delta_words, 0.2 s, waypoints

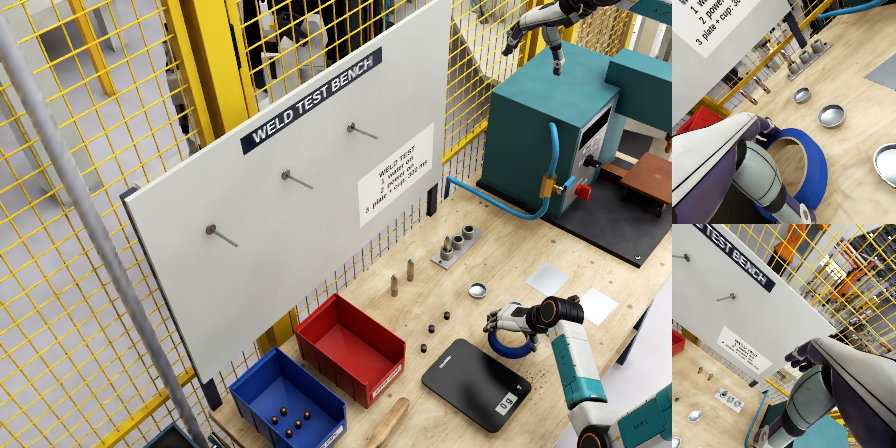R 342 737 1148, 0 100 0, -73 0 69, 93, tips 15 -10 122, 21 103 119, 4 105 123, -13 105 119, -28 101 98. L 341 1380 927, 0 100 0, 73 0 -68, 93, tips 16 12 121, 22 -107 117, 4 -107 122, -13 -106 119, -28 -99 100. Camera 2334, -5 72 70, 100 7 0

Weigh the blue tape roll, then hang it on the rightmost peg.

R right 0 L right 0 close 4t498474502i499517505m501511502r500505502l500500500
